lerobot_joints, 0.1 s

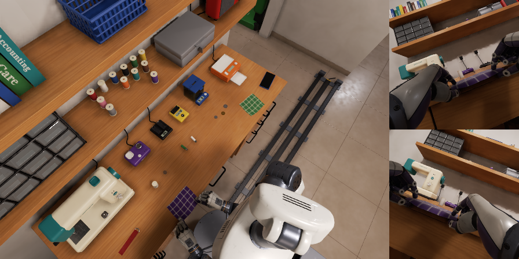R joints -37 -1 -15 84 -9 47 9, 293 -41 776, 77 37 -52, 56 0 83, 2, tips 15 37 125, 15 64 126, 6 43 74, -10 40 66, -21 39 60. L joints 19 33 -116 86 -88 -94 144, 291 96 775, 77 -38 -52, -56 0 -83, 2, tips 15 -40 125, 15 -71 126, 6 -43 74, -10 -40 66, -21 -39 60. Torso joints 796. Base. Camera 207 145 2098, 26 -35 -90, -78 -62 2
{"right_j1.pos": -37.4, "right_j2.pos": -1.3, "right_j3.pos": -15.2, "right_j4.pos": 83.8, "right_j5.pos": -9.3, "right_j6.pos": 46.6, "right_j7.pos": 8.7, "right_grip.pos": 2, "right_thumb_x.pos": 15.4, "right_thumb_y.pos": 37.1, "right_thumb_z.pos": 124.5, "right_index_x.pos": 15.3, "right_index_y.pos": 64.4, "right_index_z.pos": 126.0, "right_middle_x.pos": 6.0, "right_middle_y.pos": 43.4, "right_middle_z.pos": 74.4, "right_ring_x.pos": -9.8, "right_ring_y.pos": 40.0, "right_ring_z.pos": 65.8, "right_little_x.pos": -21.4, "right_little_y.pos": 38.9, "right_little_z.pos": 59.6, "left_j1.pos": 18.9, "left_j2.pos": 33.5, "left_j3.pos": -115.9, "left_j4.pos": 85.8, "left_j5.pos": -88.3, "left_j6.pos": -93.6, "left_j7.pos": 144.0, "left_grip.pos": 2, "left_thumb_x.pos": 15.4, "left_thumb_y.pos": -39.9, "left_thumb_z.pos": 124.9, "left_index_x.pos": 15.2, "left_index_y.pos": -70.6, "left_index_z.pos": 125.6, "left_middle_x.pos": 6.5, "left_middle_y.pos": -43.3, "left_middle_z.pos": 74.3, "left_ring_x.pos": -9.7, "left_ring_y.pos": -40.5, "left_ring_z.pos": 66.1, "left_little_x.pos": -21.3, "left_little_y.pos": -39.1, "left_little_z.pos": 59.7, "t1.pos": 795.5, "forward.pos": 0.0, "left.pos": 0.0, "turn_left.pos": 0.0}

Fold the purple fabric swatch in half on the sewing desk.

{"right_j1.pos": -37.6, "right_j2.pos": -1.3, "right_j3.pos": -15.3, "right_j4.pos": 84.3, "right_j5.pos": -9.3, "right_j6.pos": 46.2, "right_j7.pos": 8.7, "right_grip.pos": 0, "right_thumb_x.pos": 15.4, "right_thumb_y.pos": 41.1, "right_thumb_z.pos": 124.5, "right_index_x.pos": 15.1, "right_index_y.pos": 62.7, "right_index_z.pos": 125.3, "right_middle_x.pos": 5.9, "right_middle_y.pos": 43.3, "right_middle_z.pos": 74.4, "right_ring_x.pos": -9.8, "right_ring_y.pos": 40.0, "right_ring_z.pos": 65.9, "right_little_x.pos": -21.1, "right_little_y.pos": 38.9, "right_little_z.pos": 59.6, "left_j1.pos": 19.1, "left_j2.pos": 33.7, "left_j3.pos": -115.9, "left_j4.pos": 86.3, "left_j5.pos": -88.3, "left_j6.pos": -93.5, "left_j7.pos": 143.7, "left_grip.pos": 0, "left_thumb_x.pos": 15.4, "left_thumb_y.pos": -45.9, "left_thumb_z.pos": 122.9, "left_index_x.pos": 15.2, "left_index_y.pos": -62.6, "left_index_z.pos": 124.6, "left_middle_x.pos": 6.5, "left_middle_y.pos": -43.2, "left_middle_z.pos": 72.3, "left_ring_x.pos": -9.8, "left_ring_y.pos": -40.5, "left_ring_z.pos": 65.6, "left_little_x.pos": -21.3, "left_little_y.pos": -39.1, "left_little_z.pos": 58.7, "t1.pos": 795.5, "forward.pos": 0.0, "left.pos": -0.2, "turn_left.pos": 0.0}
